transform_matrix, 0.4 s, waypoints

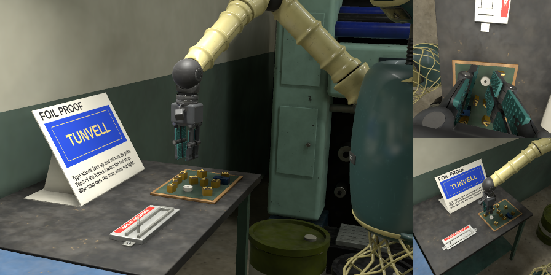R 690 16 144, 0 1 -100, 85 -53 -1, 25. Base. Camera 632 1560 536, 0 -98 -22, -100 -1 2
matrix: 0.534 0.845 -0.005 0.690 0.845 -0.534 0.010 0.016 0.006 -0.010 -1.000 0.144; gripper: 0.025
base: 0.000 0.000 0.000

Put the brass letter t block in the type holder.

matrix: 0.357 0.934 0.007 0.738 0.934 -0.357 0.007 -0.024 0.009 0.004 -1.000 0.069
